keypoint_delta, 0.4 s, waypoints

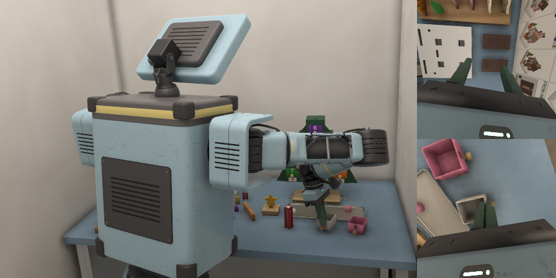R 329 725 1376, 20 97 -14, -57 0 -82, 2. L -143 573 1633, -28 95 13, 44 1 90, 62. Base. Camera 765, -2 28 96, 100 8 0

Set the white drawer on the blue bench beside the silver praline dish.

R499505502503500503498500496 L500500500 B500500500
